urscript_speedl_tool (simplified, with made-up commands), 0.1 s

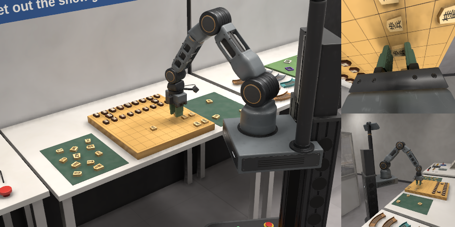R 0 893 1854, 0 100 0, 59 0 -81, 29. Base. Camera 968, -1 44 90, 100 3 0

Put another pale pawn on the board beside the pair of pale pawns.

speedl(in_tool([-0.006, 0.000, 0.035, 0.00, 0.00, 0.00]), a=5)
rq_move(196)
set_base([0.000, 0.000, 0.00])
